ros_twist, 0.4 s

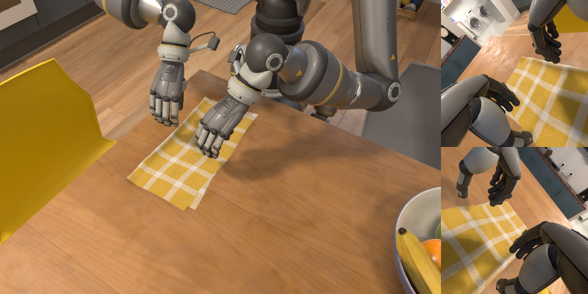R 527 -2 808, 0 0 -100, 93 37 0, 39, tips 12 13 104, 18 65 105, 3 65 105, -11 66 102, -23 67 92. L 547 114 809, 0 1 -100, -94 35 1, 39, tips 12 -14 104, 18 -65 105, 3 -65 105, -11 -66 102, -23 -67 92. Camera 944 364 1338, -56 -34 -76, -54 84 2

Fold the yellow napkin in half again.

right_twist: {linear: {x: -0.088, y: 0.046, z: 0.002}, angular: {x: 0.00, y: 0.00, z: 0.06}}
right_gripper: {position: 0.039}
right_thumb: {thumb_x: 0.000, thumb_y: 0.000, thumb_z: 0.000}
right_index: {index_x: 0.000, index_y: 0.000, index_z: 0.000}
right_middle: {middle_x: 0.000, middle_y: 0.000, middle_z: 0.000}
right_ring: {ring_x: 0.000, ring_y: 0.000, ring_z: 0.000}
right_little: {little_x: 0.000, little_y: 0.000, little_z: 0.000}
left_twist: {linear: {x: 0.101, y: 0.057, z: 0.008}, angular: {x: 0.05, y: 0.04, z: -0.64}}
left_gripper: {position: 0.039}
left_thumb: {thumb_x: 0.000, thumb_y: 0.000, thumb_z: 0.000}
left_index: {index_x: 0.000, index_y: 0.000, index_z: 0.000}
left_middle: {middle_x: 0.000, middle_y: 0.000, middle_z: 0.000}
left_ring: {ring_x: 0.000, ring_y: 0.000, ring_z: 0.000}
left_little: {little_x: 0.000, little_y: 0.000, little_z: 0.000}
